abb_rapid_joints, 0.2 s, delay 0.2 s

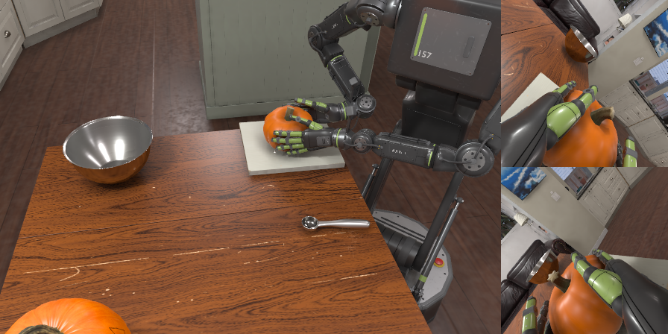R joints -36 46 -49 120 106 105 33, 188 -348 101, 97 -19 -14, -21 -97 -14, 46, tips 69 88 86, 34 143 97, 7 155 100, -22 143 99, -49 122 84. L joints 25 -7 -87 76 7 -5 111, 203 -346 109, -49 -86 -12, -87 47 16, 46, tips 69 -88 86, 34 -144 95, 8 -153 102, -21 -149 92, -49 -122 84. Torso joints 471. Camera 1224 196 904, -62 -44 -65, -59 81 0
T_ROB_R: MoveAbsJ [-36.3,45.7,-49.2,119.7,106.4,105.5,32.8], vmax, fine, tool0;
T_ROB_R: g_MoveTo 46.0;
T_ROB_R: Set_thumb [68.7,87.8,86.5];
T_ROB_R: Set_index [33.8,142.6,97.4];
T_ROB_R: Set_middle [7.2,155.1,100.3];
T_ROB_R: Set_ring [-22.3,142.8,99.5];
T_ROB_R: Set_little [-49.2,122.1,84.2];
T_ROB_L: MoveAbsJ [24.6,-6.5,-87.2,75.6,7.1,-5.3,110.9], vmax, fine, tool0;
T_ROB_L: g_MoveTo 46.0;
T_ROB_L: Set_thumb [68.8,-87.8,86.4];
T_ROB_L: Set_index [34.0,-144.3,95.4];
T_ROB_L: Set_middle [7.5,-153.2,101.7];
T_ROB_L: Set_ring [-21.1,-149.2,91.8];
T_ROB_L: Set_little [-49.0,-122.2,84.0];
Set_torso [471.5];

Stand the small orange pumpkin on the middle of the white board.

T_ROB_R: MoveAbsJ [-41.7,45.5,-44.9,119.9,103.3,101.3,34.9], vmax, fine, tool0;
T_ROB_R: g_MoveTo 42.3;
T_ROB_R: Set_thumb [68.0,87.6,87.0];
T_ROB_R: Set_index [33.1,145.9,93.0];
T_ROB_R: Set_middle [8.4,147.8,107.8];
T_ROB_R: Set_ring [-23.3,147.8,93.5];
T_ROB_R: Set_little [-49.5,124.1,81.8];
T_ROB_L: MoveAbsJ [28.3,-6.1,-89.8,74.7,10.4,-2.5,113.3], vmax, fine, tool0;
T_ROB_L: g_MoveTo 47.3;
T_ROB_L: Set_thumb [68.9,-87.8,86.3];
T_ROB_L: Set_index [34.2,-146.3,92.6];
T_ROB_L: Set_middle [3.5,-154.5,101.4];
T_ROB_L: Set_ring [-24.1,-149.7,89.0];
T_ROB_L: Set_little [-49.7,-123.6,81.4];
